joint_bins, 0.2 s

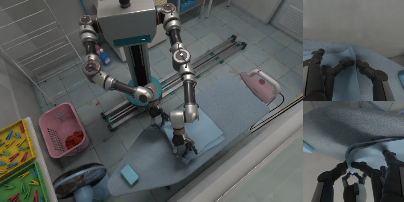R joints 86 -1 -91 59 -126 61 121, 737 99 958, 64 14 -75, -51 81 -29, 0, tips 0 -16 144, 23 78 145, 0 1 139, -23 78 145. L joints 84 6 -94 16 -100 40 -48, 923 190 956, 70 3 -71, 33 -90 28, 1, tips 0 12 143, 23 -78 145, 0 -6 141, -23 -78 145. Torso joints 696. Base. Camera 1076 60 1913, -48 1 -88, 13 99 -7

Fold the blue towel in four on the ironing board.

128 128 128 128 128 128 128 0 128 128 128 128 128 128 128 128 128 128 128 128 128 130 128 131 128 128 130 0 128 128 128 128 128 128 128 128 128 128 128 128 128 130 123 128
